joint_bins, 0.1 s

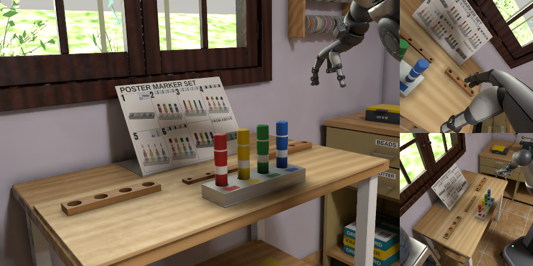R joints 150 7 -100 140 94 -48 -108, 110 -481 270, 0 0 -100, 47 -88 0, 80, tips 12 -7 104, 20 85 105, 5 86 105, -8 34 55. Torso joints 835. Base. Camera 457 523 365, -1 -98 -21, -100 2 -4

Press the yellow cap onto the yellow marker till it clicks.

done
